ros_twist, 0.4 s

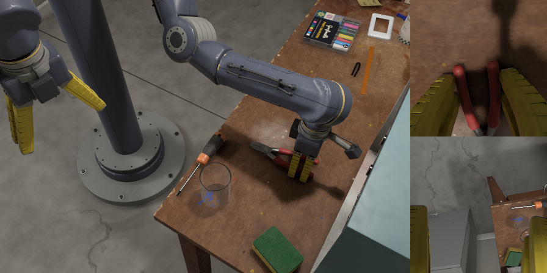R 629 -1 300, 0 0 -100, -44 90 0, 110. L 669 488 8, 0 0 -100, 75 -66 0, 52. Camera 1083 165 819, -57 11 -82, 25 97 -4

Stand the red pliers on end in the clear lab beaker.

right_twist: {linear: {x: 0.000, y: 0.000, z: 0.000}, angular: {x: 0.00, y: 0.00, z: 0.00}}
right_gripper: {position: 0.110}
left_twist: {linear: {x: 0.002, y: -0.014, z: 0.134}, angular: {x: 0.14, y: -0.15, z: -0.02}}
left_gripper: {position: 0.032}
